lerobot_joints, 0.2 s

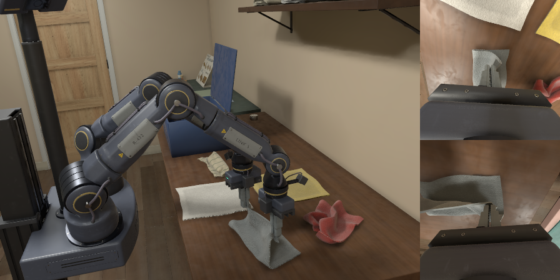R joints -11 54 -29 76 4 52 -23, 572 -257 87, -1 0 -100, 25 -97 0, 3. L joints -41 69 -23 67 5 57 127, 534 -72 88, 0 0 -100, 98 18 0, 2. Torso joints 546. Base. Camera 231 -1137 711, 18 93 -33, 97 -21 -8
{"right_j1.pos": -11.3, "right_j2.pos": 53.5, "right_j3.pos": -28.8, "right_j4.pos": 75.8, "right_j5.pos": 3.8, "right_j6.pos": 52.2, "right_j7.pos": -23.1, "right_grip.pos": 3, "left_j1.pos": -41.1, "left_j2.pos": 68.8, "left_j3.pos": -23.1, "left_j4.pos": 66.5, "left_j5.pos": 5.2, "left_j6.pos": 56.7, "left_j7.pos": 127.2, "left_grip.pos": 2, "t1.pos": 546.4, "forward.pos": 0.0, "left.pos": 0.0, "turn_left.pos": 0.0}

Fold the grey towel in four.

{"right_j1.pos": -13.1, "right_j2.pos": 50.6, "right_j3.pos": -29.9, "right_j4.pos": 80.3, "right_j5.pos": 2.9, "right_j6.pos": 50.8, "right_j7.pos": -22.2, "right_grip.pos": 2, "left_j1.pos": -43.1, "left_j2.pos": 66.5, "left_j3.pos": -23.7, "left_j4.pos": 70.2, "left_j5.pos": 5.6, "left_j6.pos": 56.0, "left_j7.pos": 129.3, "left_grip.pos": 1, "t1.pos": 546.3, "forward.pos": 0.0, "left.pos": -0.2, "turn_left.pos": 0.0}
